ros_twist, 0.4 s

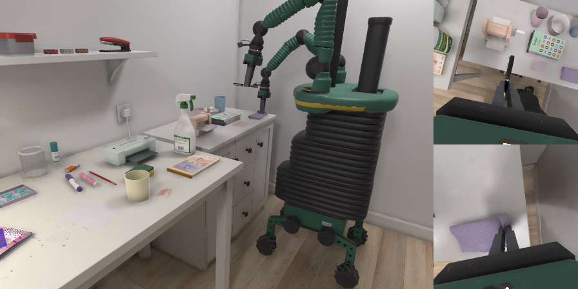R 494 -215 770, -1 10 -99, 4 -99 -10, 7. L 377 277 1030, 20 1 -98, 0 -100 -1, 10. Base. Camera -278 1629 1241, 49 -80 -34, -85 -53 2

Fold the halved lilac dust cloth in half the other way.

right_twist: {linear: {x: -0.002, y: 0.075, z: 0.073}, angular: {x: -0.62, y: -0.03, z: 0.02}}
right_gripper: {position: 0.000}
left_twist: {linear: {x: 0.000, y: 0.000, z: 0.000}, angular: {x: 0.00, y: 0.00, z: 0.00}}
left_gripper: {position: 0.000}
cmd_vel: {linear: {x: 0.000, y: 0.000}, angular: {z: 0.000}}
